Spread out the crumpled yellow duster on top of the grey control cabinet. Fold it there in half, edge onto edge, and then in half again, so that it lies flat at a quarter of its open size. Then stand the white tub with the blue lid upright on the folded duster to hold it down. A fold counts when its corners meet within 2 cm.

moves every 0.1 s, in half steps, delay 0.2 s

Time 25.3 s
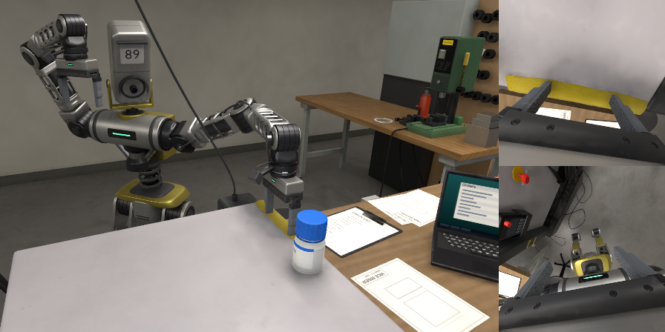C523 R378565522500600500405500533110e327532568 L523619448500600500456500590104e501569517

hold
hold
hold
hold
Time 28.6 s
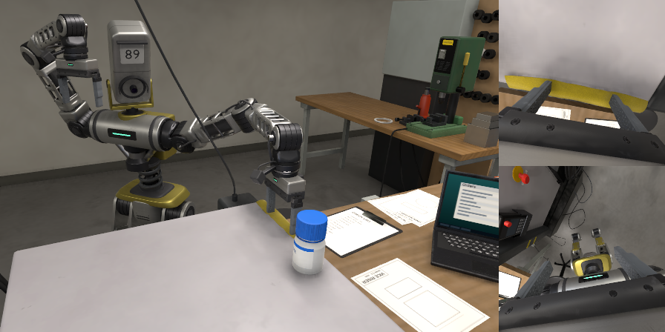C523 R378564522500600500405500533110e327532568 L522619448500600500456500590104e501568517

L420506458496500506500
L420506458493500513500
L420504456491500515500
L420504456491500515500
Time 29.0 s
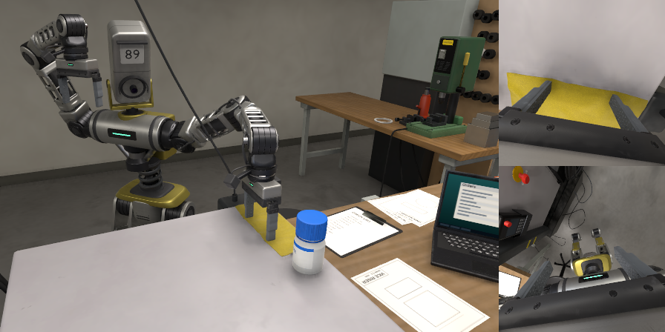C523 R378565522500600500405500533110e327532568 L506619440497600499456500590104e495566511

L420504456489500519500
L420504456488500521500
L422504456486498525500
L422504458484498529500
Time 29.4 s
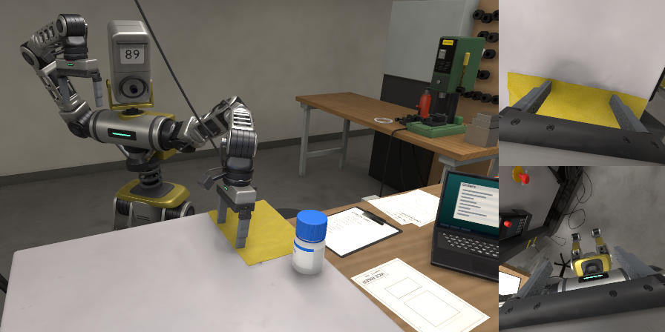C523 R378565522500600500405500533110e327532568 L489618432485599493457500590104e490567507

L431504461486500527500
L445502468490500521500
L468486480493500513500
L489466493496500504500
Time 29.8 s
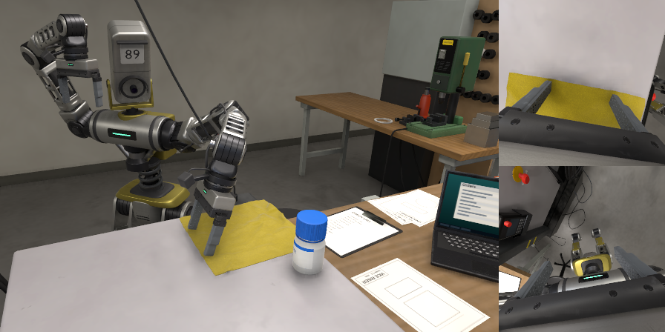C523 R378564522500600500405500533110e327532568 L473618424467593484456500590104e488569504

L502442506495498490500
L511430515492496481486
L530434530491496483500
L556448544493494489471
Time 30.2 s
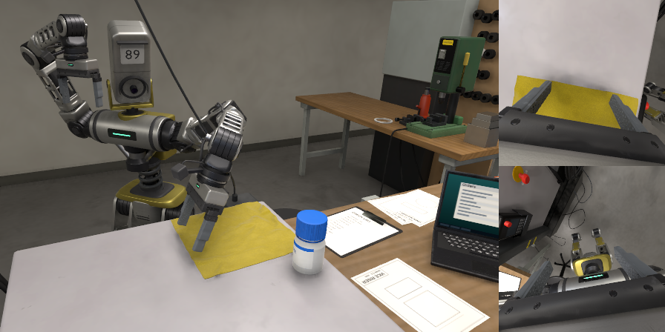C523 R378565522500600500405500533110e327532568 L472609423469593480456504590104e487564507

L575460554498494494500
L579464560502494496484
L577466560504494498500
L579466560504494500485
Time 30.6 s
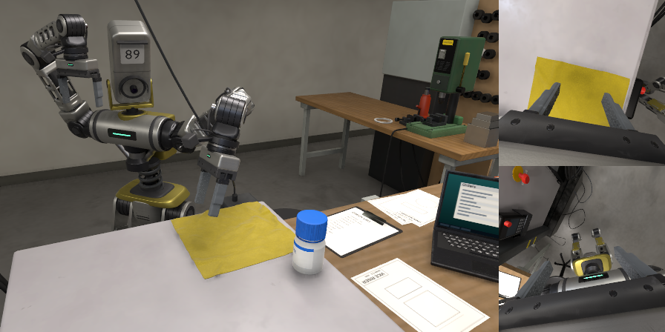C523 R378565522500600500405500533110e327532568 L484598433477594475453511587061e497560519

L579468560508496505500
L577470556511498513492
L562476545511500517500
L545482533509500515500
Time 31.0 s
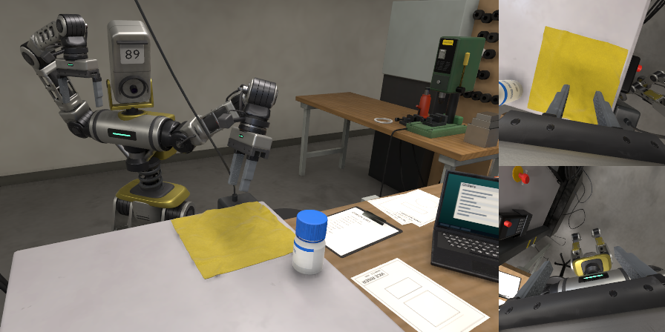C523 R378564522500600500405500533110e327532568 L501591446475594478449507586036e502561525

L521490516507500509500
L506496505
hold
hold
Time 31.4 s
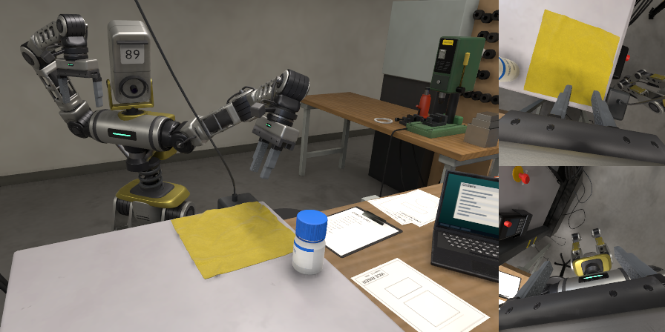C523 R378565522500600500405500533110e327532568 L509588451466593483449497586036e502562523

L482518503505502488500
L465540509512504475500
L445558514516504469500
L433572517515504467497
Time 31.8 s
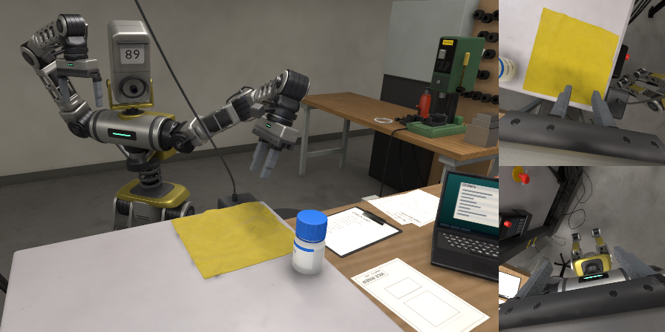C523 R378565522500600500405500533110e327532568 L506590452472595486450498586036e503561525

L427580520514506469500e501494510
L428580522514506471500e492492497
L438572523512506475500
L452560526510504479500
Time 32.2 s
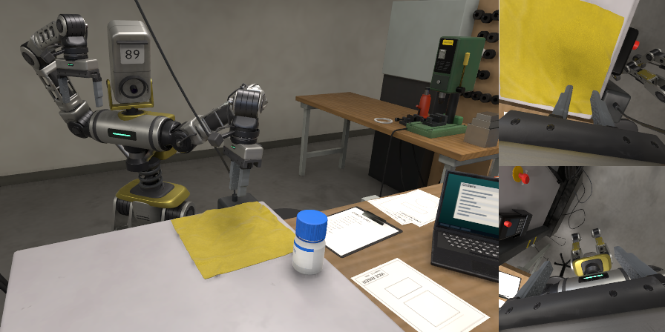C523 R378565522500600500406500533110e327532567 L492606456495600498453500588033e502559528

L472544520507502487500
L487530513
L496516506
L500504500500500502489
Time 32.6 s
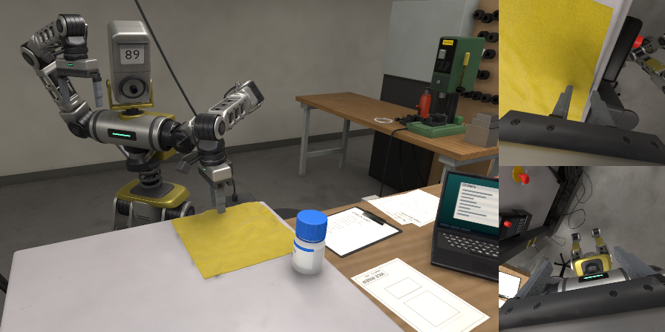C523 R378565522500600500405500533110e327532568 L483618460509599504455501589033e500558527

L502504496
L505504492500500502480
L507504487
L507504487502500500494
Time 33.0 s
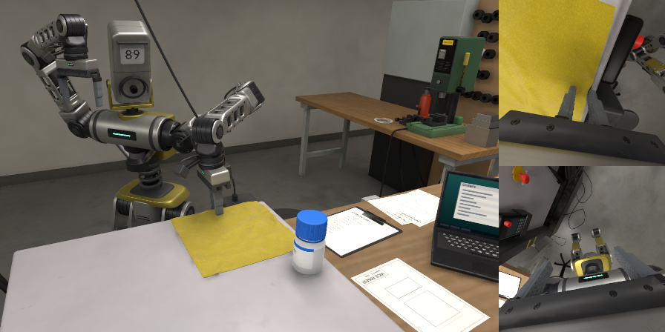C523 R378565522500600500405500533110e327532568 L483618460509600504455501589012e501558526

L507504487502500500495
L507504489500500500495
L505500492
L504494496
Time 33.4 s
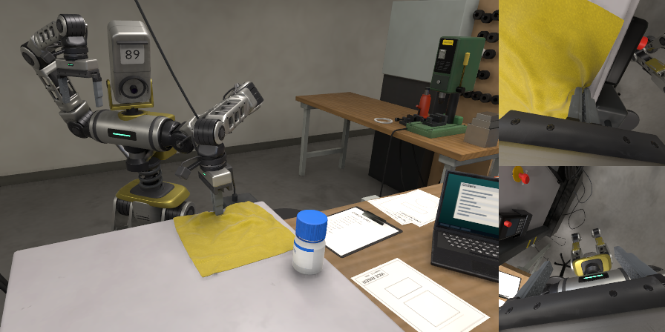C523 R378565522500600500405500533110e327532568 L485618458509600504455500589002e500558525

L502480498
L502464496
L503456492
L505458488
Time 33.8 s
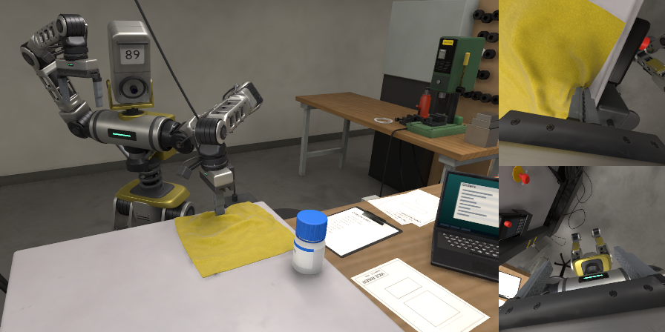C523 R378565522500600500405500533110e327532568 L485616457509600504454500589002e499557524

L505474492
hold
hold
hold
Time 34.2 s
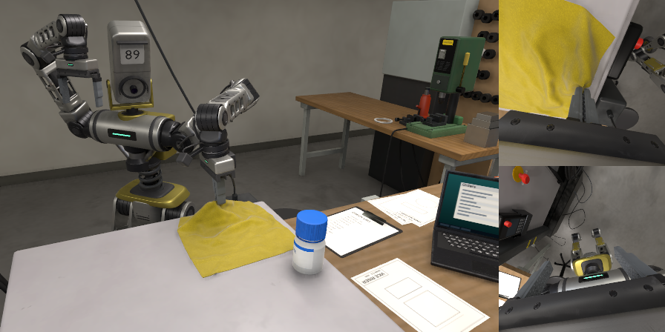C523 R378565522500600500405500533110e327532568 L486609455509600504454500589002e496555524

L505482488496500498500
L512464475492500499500
L519454460488500497500
L526452448484502495500
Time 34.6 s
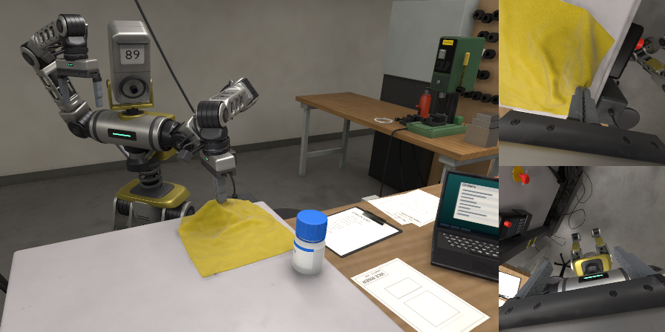C523 R378565522500600500405500533110e327532568 L487605453509600501455503589002e495554523

L531458437479502494500
L535470431477502492500
L536486427473502490500
L538500427471500490500
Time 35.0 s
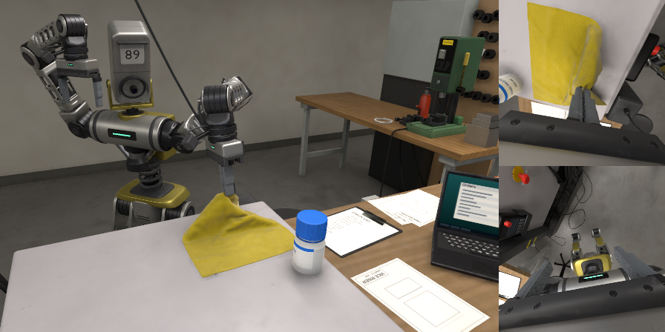C523 R378565522500600500405500533110e327532568 L494596440513598488456517588002e490554518

L536516429469500490500
L535530431471502490500
L531544437479502492500
L528554446485500493500
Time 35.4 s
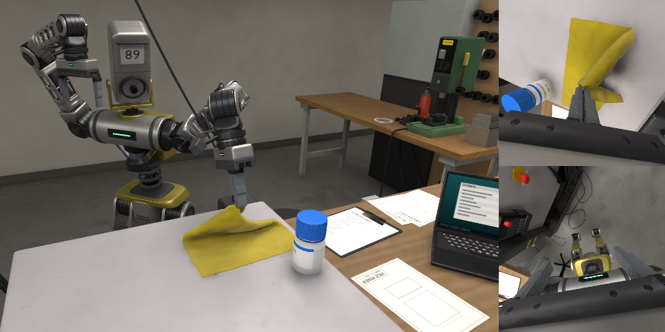C523 R378565522500600500405500533110e327532568 L501599425520593468459538583002e490557514

L521558460
L514554473496500498500
L509550485
L505542492500500500511
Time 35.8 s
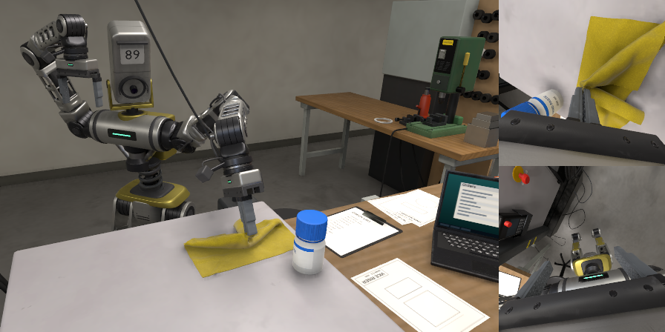C523 R378565522500600500405500533110e327532568 L506610415523590462460544580002e489563509

L502526496
hold
hold
L500498500500500500511
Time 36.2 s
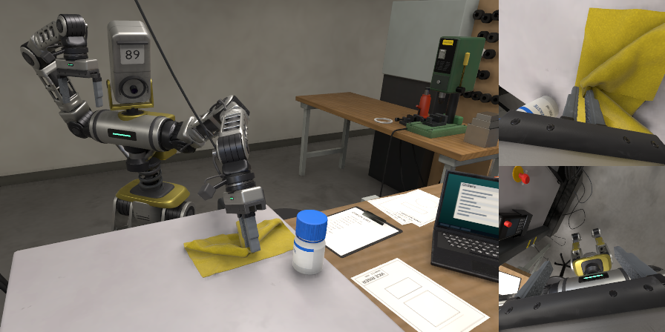C523 R378565522500600500405500533110e327532568 L506616414523590462460544580013e489565507

L505492492
L509482483496500498508
L509470481492500497500
L507460487488500495500
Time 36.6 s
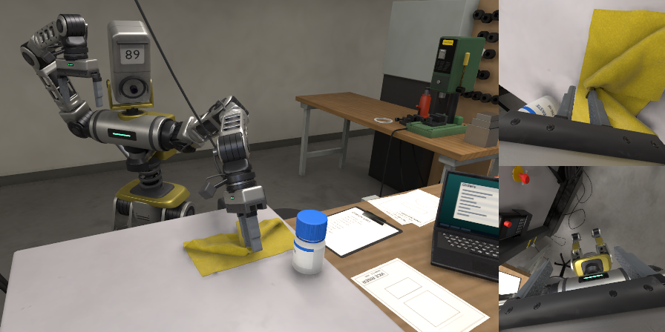C523 R378565522500600500405500533110e327532568 L507614412523589461460545580032e488566506

L507446507486494501500
L505438532487488511500
L507444558492480523500
L506456574497472532504
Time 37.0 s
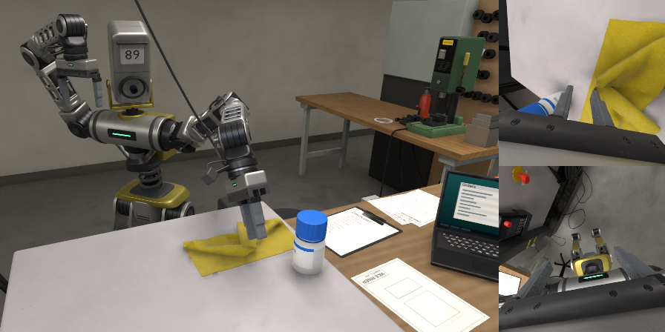C523 R378565522500600500405500533110e327532567 L509603414523585454456552573032e491561511

L507462584503468538500
L507462588505468542500
L507462592510466547500
L507462590516468553500
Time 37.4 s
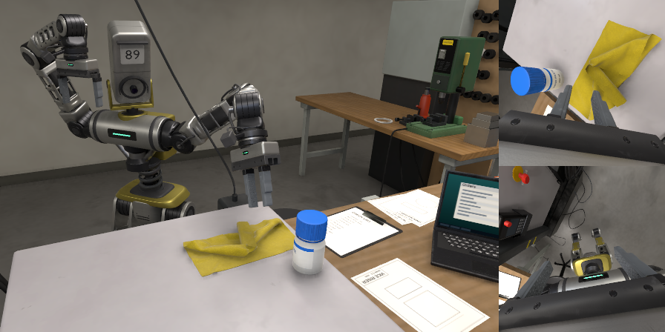C523 R378565522500600500405500533110e327532567 L510594431510590457429537560036e500559525

L506468574516474547500
L502478554511482535500
L500488528506490520500
L501496510
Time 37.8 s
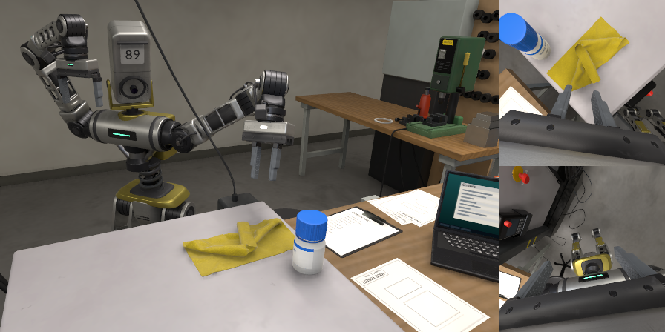C523 R378565522500600500405500533110e327532567 L511587447487593465412505547036e506561533

hold
hold
L487512489506498498497
L474526476510496495490
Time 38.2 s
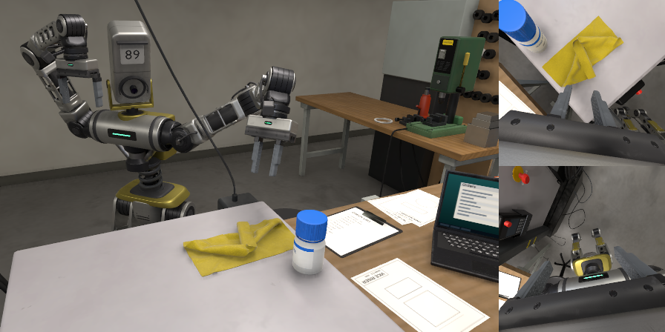C523 R378565522500600500405500533110e327532568 L511586448485593465411502545036e506561533

L457544461510494497500
L446554452508492499494
L444560448508492497500
L444558448508492497496
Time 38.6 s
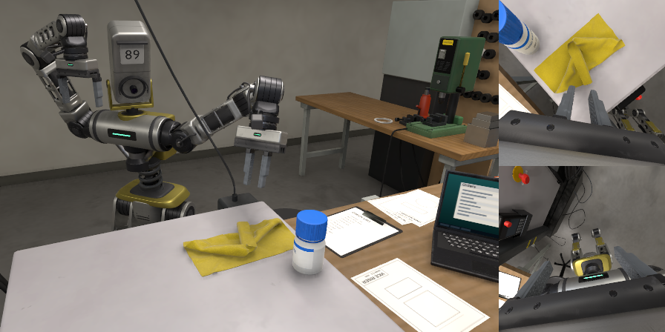C523 R378565522500600500405500533110e327532568 L503595441488595472409501541020e501559526

L452548456508494499500
L467534469506496500500
L483516485504498500500
hold
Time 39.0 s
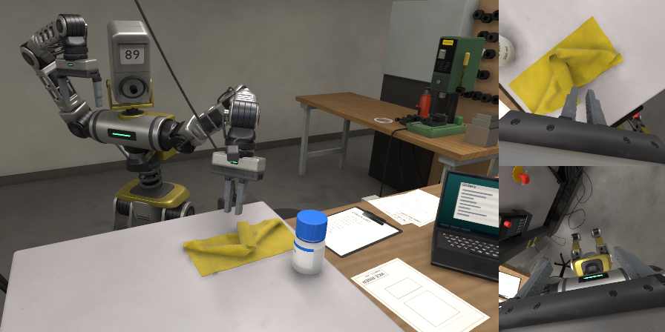C523 R378565522500600500405500533110e327532568 L493605431491597477407500537016e494560516

hold
hold
hold
hold
hold
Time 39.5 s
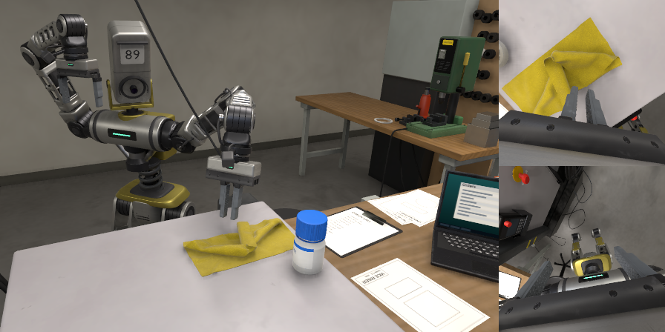C523 R378565522500600500405500533110e327532568 L492606431491597478407500537016e493560515

L502500500
hold
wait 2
L515512491492498497500
L531528483484496495500
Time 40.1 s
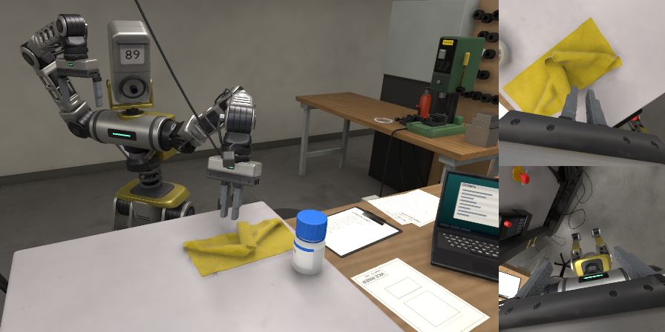C523 R378565522500600500405500533110e327532568 L493606431491597478407500537016e493560515

L531542485484496495500
L519548490486498497500
L506542496492500497500e525520514
L500528500496500498500e517514507
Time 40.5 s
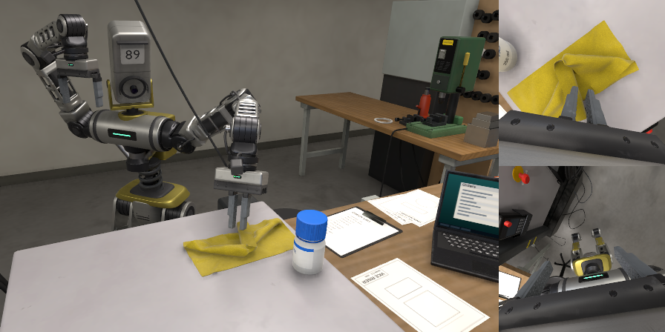C523 R378565522500600500405500533110e327532568 L498614428495594467406507534016e499563518

L500514500
L502506500500500502522
L510502495502500504500
L519502492505500508539
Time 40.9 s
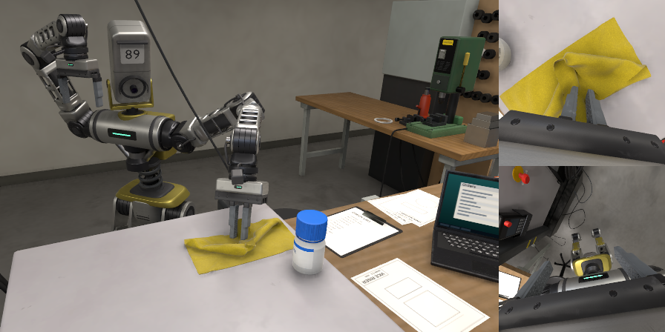C523 R378565522500600500405500533110e327532567 L498617428495594465406508534021e501565519

L523504492
L525504492502500504523
L525502492500500504500
L525504490500500502522
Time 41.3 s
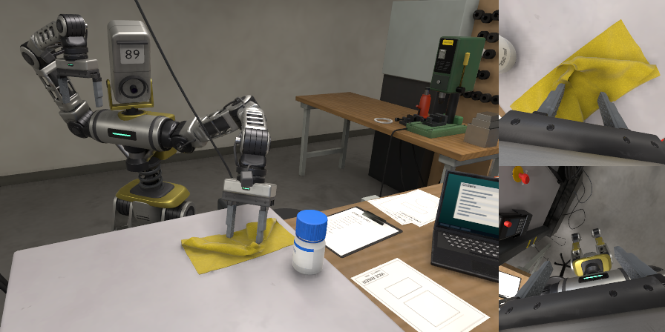C523 R378565522500600500405500533110e327532568 L503617426491594467406503534082e500567516

L525502490500500500500
L521500492
L513486493500500500497
L506468500500500500474
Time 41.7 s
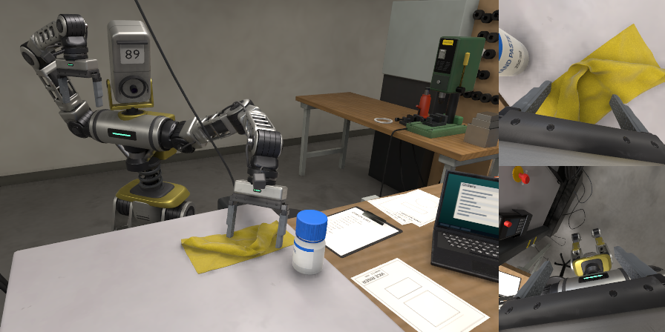C523 R378565522500600500405500533110e327532568 L508617425489594467406501534104e499569513

L499454516498500500500
L499450536496498502460
L500450554494498502460
L501452562492498505467
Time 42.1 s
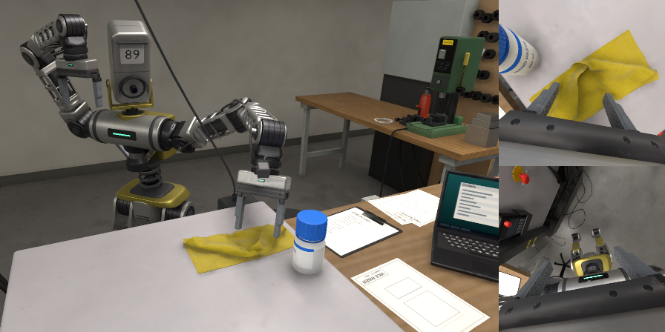C523 R378565522500600500405500533110e327532567 L508609428489593466406501534049e500566517

L500462554494498504500
L499474540
L500486520500500500500
L498496506
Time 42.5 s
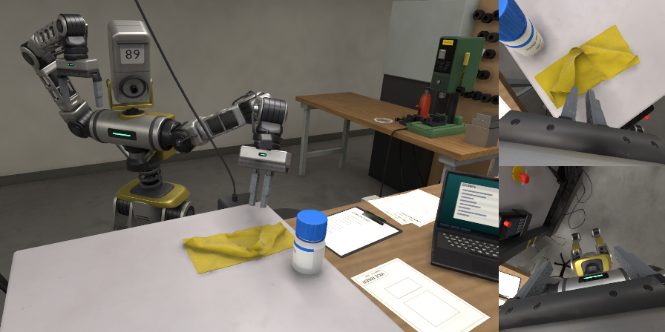C523 R378565522500600500405500533110e327532567 L508601439487591462406500533016e508565530

hold
hold
L500500500
hold
L496504496504492502516
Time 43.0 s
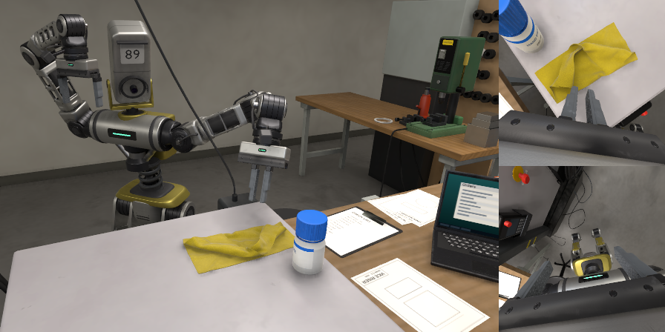C523 R378565522500600500405500533110e327532568 L508600440487591462406500533016e508565531

L487510491510478501500
L477518484518464501531
L470524480520452500500
L470526478520446500522
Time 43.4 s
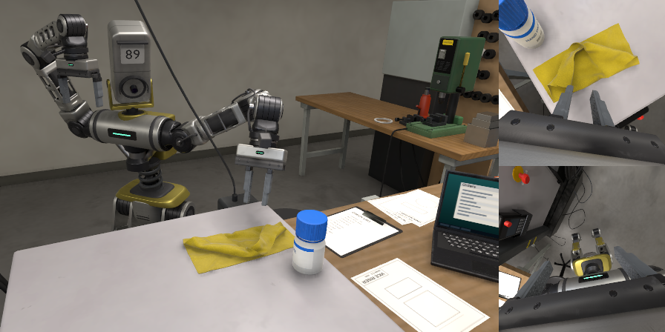C523 R378565522500600500405500533110e327532568 L506602438492594467402498518055e504562527

L470526478518448501500
L472526480516450501519
L477526484514452499500
L481532487512464497500
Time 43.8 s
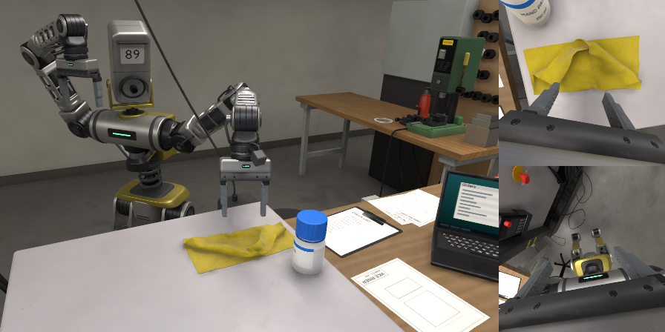C523 R378565522500600500405500533110e327532568 L499608434502598480402498479096e493558517

L487542493506482500500
L494544496
L500534498
L497520510502502500500
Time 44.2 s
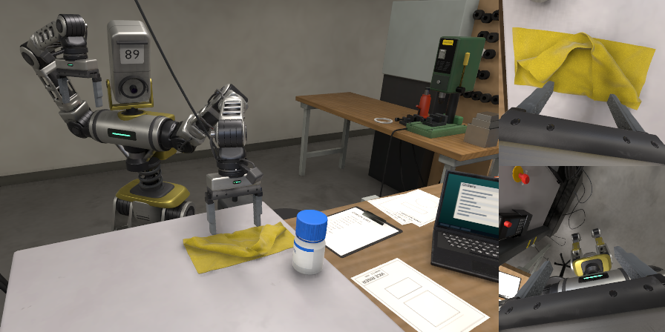C523 R378565522500600500405500533110e327532568 L496616432506599486407500462096e489559512

L488508529508502501500
L484506549514502505500
L481506562517502507500
L477506568514502505500
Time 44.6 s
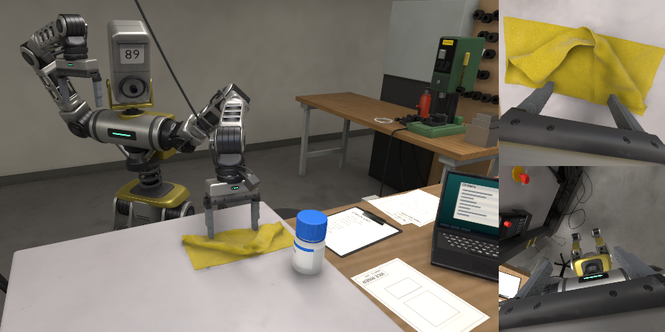C523 R378565522500600500405500533110e327532567 L494618437503599490407500463096e491558514

L476506570512502503500
L475506566
L479506558506502500500
L485494541506502500500
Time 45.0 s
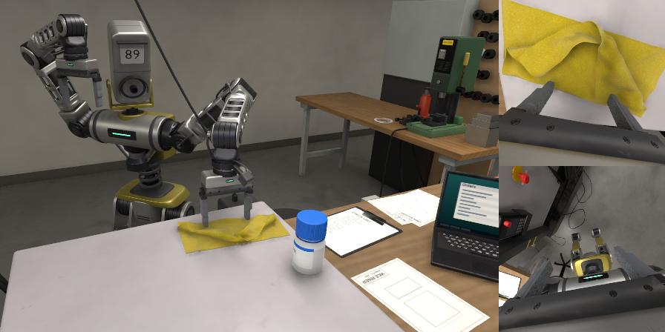C523 R378565522500600500405500533110e327532567 L489618451500600497407499464096e496554524

L496474520
L504456506500490500490
L510446501494472500476
L514444501488454501460e498484526
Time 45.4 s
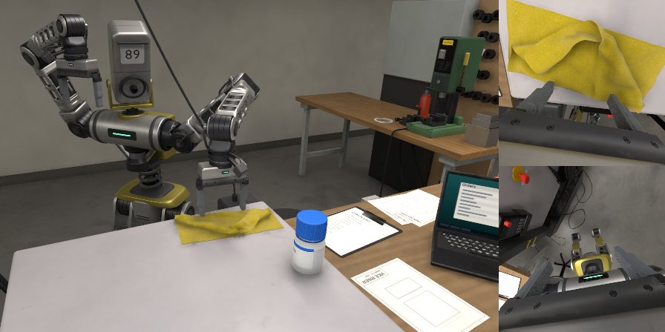C523 R378565522500600500405500533110e327532567 L487613456500600499408500462096e496552528

L516444499482444501460e511494535
L516448499480446502460e513494537
L516456499480452504460e509490535
L512468499484466503460e506496526
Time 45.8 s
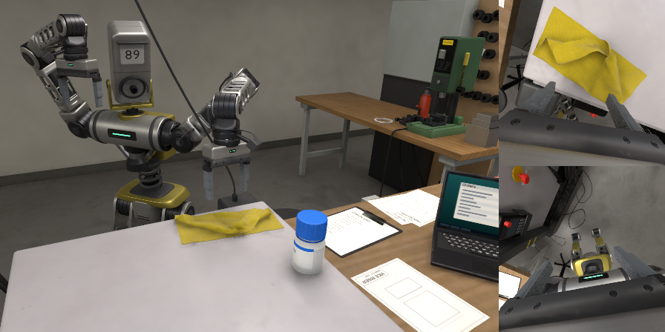C523 R378564522500600500405500533110e327532567 L490602456501599487428492431060e497549535

L504486502492484501500e505500512
L500498500
hold
hold
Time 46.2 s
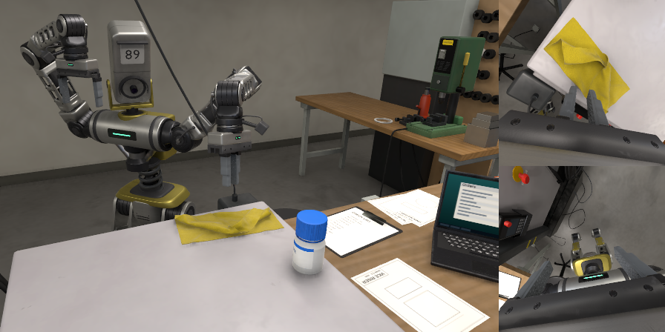C523 R378565522500600500405500533110e327532567 L492597456503598480440486421020e498548539

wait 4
L500500498
hold
hold
hold
L488520497515496513495
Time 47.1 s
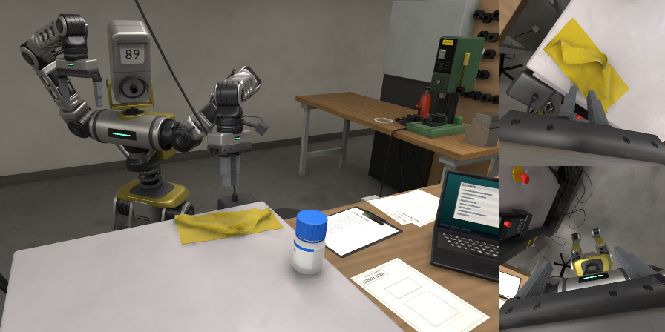C523 R378565522500600500405500533110e327532567 L492598456503598480440486422020e498549539

L473540492528490524488
L467558487532486527500
L465562489526484524500
L473560494515488515500
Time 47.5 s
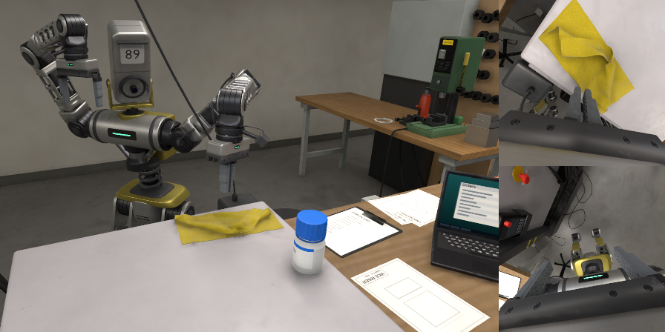C523 R378565522500600500405500533110e327532568 L487605454490599496446491416006e497552529

L486554497
L496542498
L500530500
L500514500
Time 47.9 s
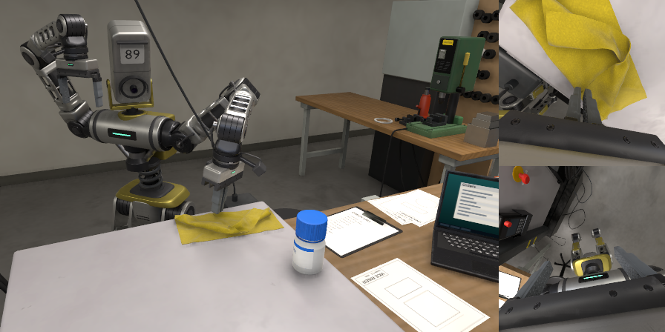C523 R378565522500600500405500533110e327532568 L484616453484599502451494413006e497556524

L500504498500500500525
L495502488504500498500
L488502479508500497540
L484504475506500498526
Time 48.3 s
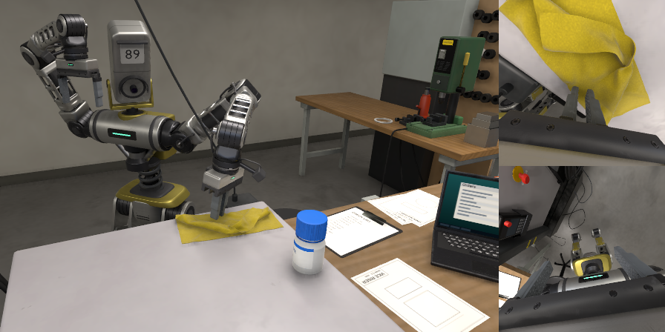C523 R378564522500600500405500533110e327532567 L483618453484599503451495413031e497556522

L484504473504500498529
L486502473
L486502473500500500526
L486502473
